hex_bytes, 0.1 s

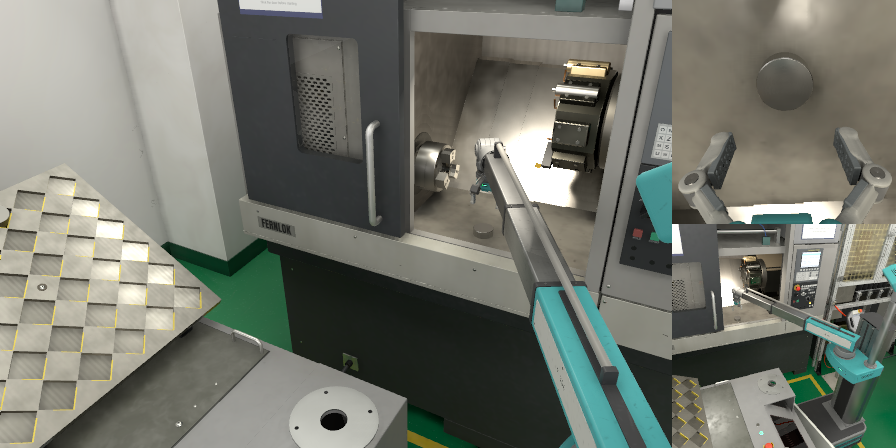R 420 911 1643, 1 100 0, -85 1 53, 70. Camera 1002, -3 50 87, 100 6 0

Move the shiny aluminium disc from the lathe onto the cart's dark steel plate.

800802880800800800003
